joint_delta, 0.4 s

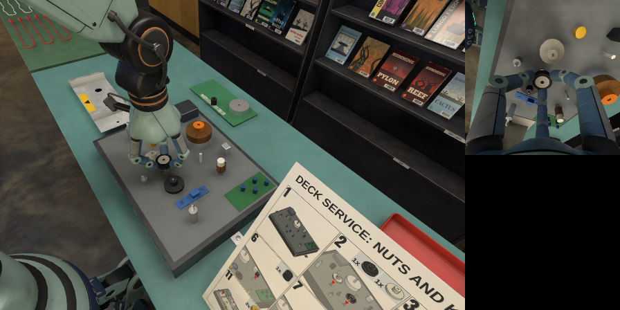R joints -8 -8 134 -2 42 13, 284 41 893, 1 1 -100, 100 -8 1, 28, tips 0 -23 146, 19 11 146, -19 11 146. Torso joints 155. Base. Camera 138 -286 1295, 49 45 -75, 72 -69 6

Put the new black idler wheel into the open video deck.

R498501506493489507485t500506498i491495496m509496497 B500500500
